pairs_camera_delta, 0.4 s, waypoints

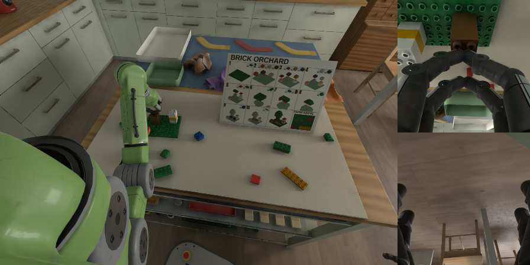R 593 449 522, 20 65 74, 28 -76 59, 126, tips 18 -74 147, 18 74 147, -18 74 147, -18 -74 147. L -197 -109 789, 3 24 97, -100 -6 5, 0, tips 18 4 146, 18 -6 147, -18 -4 146, -18 6 146. Base. Head 24 52. Camera 1512, 0 -62 -79

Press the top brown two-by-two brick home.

R: position x=+0 y=-1 z=+1 rotation rx=-0.1 ry=+0.0 rz=+0.0 index index_x=+0 index_y=+0 index_z=+0 middle middle_x=+0 middle_y=+0 middle_z=+0 ring ring_x=+0 ring_y=+0 ring_z=+0 | L: position x=+0 y=-6 z=-6 rotation rx=-0.2 ry=+0.1 rz=+0.0 thumb thumb_x=+0 thumb_y=-11 thumb_z=-5 index index_x=+0 index_y=+18 index_z=-9 middle middle_x=+0 middle_y=+16 middle_z=-8 ring ring_x=+0 ring_y=-16 ring_z=-8 | base forward=+0 left=+0 turn_left=+0.0 | head pan=+0.1 tilt=+0.0
